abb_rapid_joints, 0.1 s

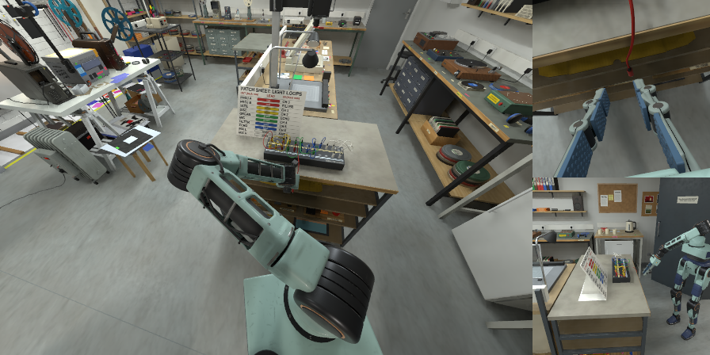R joints -47 75 -56 122 -45 -37 98, 541 -87 862, 48 -24 -85, -35 -93 6, 37. Torso joints 461. Base. Camera -4 123 1594, 64 -10 -76, -16 -99 0
MoveAbsJ [-46.5,75.0,-55.8,122.3,-44.9,-36.8,97.8], vmax, fine, tool0;
g_MoveTo 36.5;
Set_torso [461.1];
Set_base [0.0,0.0,0.0];

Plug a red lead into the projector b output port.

MoveAbsJ [-44.2,83.2,-53.1,118.2,-38.0,-38.6,95.9], vmax, fine, tool0;
Set_base [0.0,-0.2,0.0];
